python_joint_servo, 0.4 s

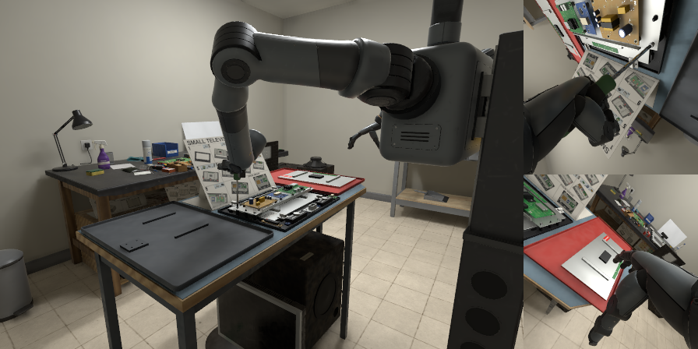R joints 79 120 -102 114 109 -29 -13, 469 -515 184, 0 0 -100, 98 21 0, 96, tips 17 -26 116, 31 121 114, 6 122 115, -20 122 111. L joints 85 73 -119 107 -28 -30 34, 656 211 170, 91 33 -25, -21 89 40, 0, tips 23 -36 94, 25 -43 67, 6 -38 65, -13 -37 59. Torso joints 725. Base. Camera -163 804 370, 70 -68 -22, -70 -72 -1
right.servo_j([1.381, 2.095, -1.780, 1.996, 1.910, -0.509, -0.221])
right.gripper.move(0.096)
right.move_thumb(0.017, -0.026, 0.116)
right.move_index(0.031, 0.121, 0.114)
right.move_middle(0.006, 0.122, 0.115)
right.move_ring(-0.020, 0.122, 0.111)
left.servo_j([1.477, 1.280, -2.072, 1.870, -0.483, -0.523, 0.586])
left.gripper.move(0.000)
left.move_thumb(0.023, -0.036, 0.094)
left.move_index(0.025, -0.043, 0.067)
left.move_middle(0.006, -0.038, 0.065)
left.move_ring(-0.013, -0.037, 0.059)
torso.move(0.725)
base.move(0.000, 0.000, 0.000)

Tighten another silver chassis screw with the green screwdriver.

right.servo_j([1.381, 2.095, -1.779, 1.998, 1.907, -0.509, -0.218])
right.move_thumb(0.016, -0.030, 0.114)
right.move_index(0.030, 0.121, 0.114)
left.servo_j([1.356, 1.321, -1.915, 1.797, -0.766, -0.331, 0.726])
left.move_index(0.025, -0.045, 0.064)
left.move_middle(0.006, -0.039, 0.059)
